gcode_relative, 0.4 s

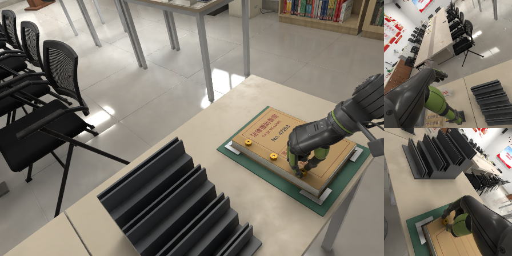R 330 -291 50, 0 1 -100, 93 38 0, 0, tips 5 37 123, 26 54 125, 7 45 69, -10 41 62, -21 40 57. L 515 29 540, 0 0 -100, -100 0 0, 96, tips 15 12 123, 21 -106 124, 4 -106 125, -13 -107 122, -28 -104 102. Camera 270 132 567, 49 -57 -66, -83 -53 -16

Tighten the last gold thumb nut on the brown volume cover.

T1 M100 (thumb) 3.2 0.2 -1.5
T1 M100 (index) -1.9 0.6 -0.8
